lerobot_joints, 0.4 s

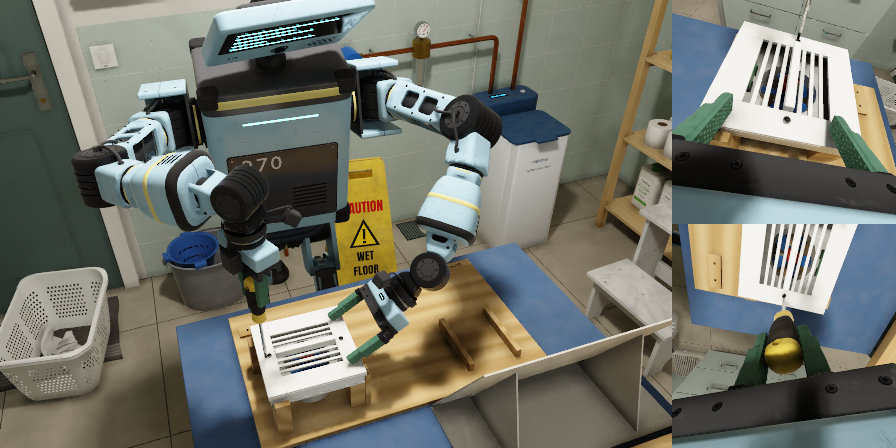R joints 113 23 -89 75 -81 98 -65, 533 -126 286, -1 0 -100, 88 48 -1, 32. L joints 116 21 -144 83 -147 -34 58, 527 32 131, 6 -85 -53, -100 -7 0, 109. Torso joints 501. Base. Camera 1322 -148 988, -79 17 -59, 24 97 -3
{"right_j1.pos": 113.0, "right_j2.pos": 22.6, "right_j3.pos": -89.1, "right_j4.pos": 75.5, "right_j5.pos": -80.7, "right_j6.pos": 98.0, "right_j7.pos": -65.3, "right_grip.pos": 30, "left_j1.pos": 116.4, "left_j2.pos": 20.7, "left_j3.pos": -143.5, "left_j4.pos": 83.2, "left_j5.pos": -147.2, "left_j6.pos": -34.4, "left_j7.pos": 57.8, "left_grip.pos": 100, "t1.pos": 501.3, "forward.pos": 0.0, "left.pos": 0.0, "turn_left.pos": 0.0}

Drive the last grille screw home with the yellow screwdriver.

{"right_j1.pos": 115.4, "right_j2.pos": 23.3, "right_j3.pos": -92.1, "right_j4.pos": 76.9, "right_j5.pos": -78.1, "right_j6.pos": 96.0, "right_j7.pos": -10.9, "right_grip.pos": 0, "left_j1.pos": 116.6, "left_j2.pos": 20.4, "left_j3.pos": -144.0, "left_j4.pos": 83.3, "left_j5.pos": -147.4, "left_j6.pos": -34.0, "left_j7.pos": 58.0, "left_grip.pos": 100, "t1.pos": 500.1, "forward.pos": -0.2, "left.pos": 0.2, "turn_left.pos": 0.0}
